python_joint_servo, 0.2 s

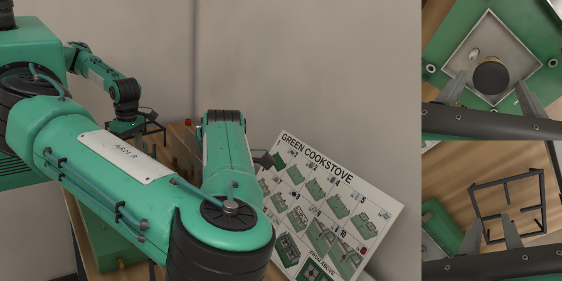R joints 74 74 -83 136 -99 88 -98, 391 -313 212, 0 0 -100, -35 -94 0, 30. L joints 65 54 -88 137 66 -88 22, 363 198 139, 0 0 -100, -87 -49 0, 76. Torso joints 735. Base. Camera 32 -901 717, 45 79 -42, 87 -48 3
right.servo_j([1.287, 1.287, -1.441, 2.367, -1.728, 1.531, -1.710])
right.gripper.move(0.030)
left.servo_j([1.133, 0.948, -1.543, 2.393, 1.154, -1.534, 0.392])
left.gripper.move(0.076)
torso.move(0.735)
base.move(0.000, 0.000, 0.000)

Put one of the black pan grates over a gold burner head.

left.servo_j([1.175, 0.952, -1.504, 2.421, 1.226, -1.572, 0.403])
